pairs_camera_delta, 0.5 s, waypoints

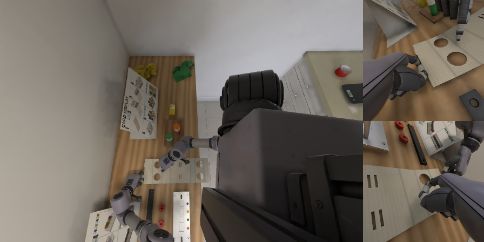R -89 279 906, -6 22 97, -74 65 -19, 0, tips 33 78 94, 26 108 122, 5 40 64, -11 38 59, -27 36 55. L -261 390 884, 12 46 88, 0 88 -47, 0, tips 33 -78 95, 26 -110 121, 5 -40 64, -11 -38 59, -27 -36 55. Base. Camera 1854, 0 -34 -94

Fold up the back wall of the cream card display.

R: position x=-23 y=+8 z=+30 rotation rx=+0.6 ry=-9.3 rz=+3.8 thumb thumb_x=+0 thumb_y=+0 thumb_z=+0 index index_x=+0 index_y=+2 index_z=-1 middle middle_x=+0 middle_y=-1 middle_z=+1 ring ring_x=+0 ring_y=+0 ring_z=+0 little little_x=+0 little_y=+0 little_z=+1 | L: position x=+1 y=+0 z=+1 thumb thumb_x=+1 thumb_y=+0 thumb_z=+0 index index_x=+0 index_y=+0 index_z=+0 middle middle_x=+0 middle_y=+0 middle_z=+0 ring ring_x=+0 ring_y=+0 ring_z=+0 little little_x=+0 little_y=+0 little_z=+0 | base forward=+0 left=+0 turn_left=+0.0
